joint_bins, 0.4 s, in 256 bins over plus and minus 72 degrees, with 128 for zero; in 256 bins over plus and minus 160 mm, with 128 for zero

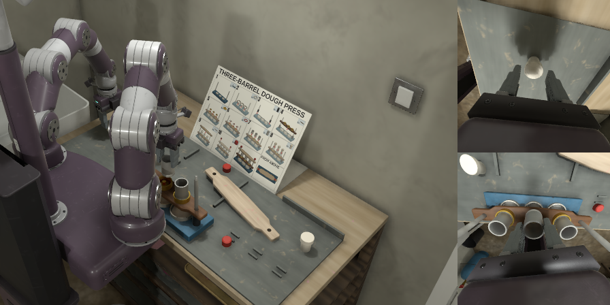R joints -33 16 29 105 0 30 -157, 354 0 193, 0 0 -100, 17 -99 0, 40. L joints 26 44 29 74 0 33 -121, 460 389 88, 0 0 -100, 100 -9 0, 52. Torso joints 771. Base. Camera -467 -836 1226, 61 45 -65, 62 -78 4

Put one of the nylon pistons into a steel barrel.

126 126 130 131 128 124 119 98 128 128 128 128 128 128 128 140 128 128 128 128
